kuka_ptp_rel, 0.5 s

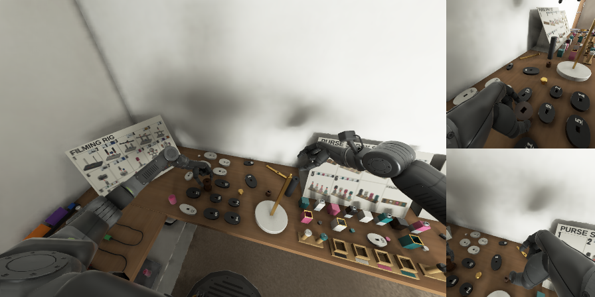R joints 61 56 -57 107 70 -52 57, 516 -159 1035, -1 58 -82, 100 3 1, 31, tips 15 15 124, 15 78 126, 6 44 74, -10 40 66, -21 39 59. L joints 31 39 -30 75 90 -66 -22, 477 217 826, -30 -43 -85, -82 58 0, 23, tips 15 -21 125, 15 -74 125, 7 -44 65, -10 -41 57, -21 -40 52. Torso joints 341. Base. Head 15 42. Camera 79 22 1440, 71 20 -67, 26 -97 0

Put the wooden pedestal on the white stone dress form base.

L: PTP_REL {A1 4.78, A2 1.39, A3 -1.39, A4 17.68, A5 -7.45, A6 -1.38, A7 24.80}
L: GRIP(7.8)
L: SET_middle({middle_x 0.0, middle_y -1.0, middle_z -1.5})
L: SET_ring({ring_x -0.6, ring_y -2.4, ring_z -1.1})
L: SET_little({little_x -0.5, little_y -1.3, little_z -1.2})
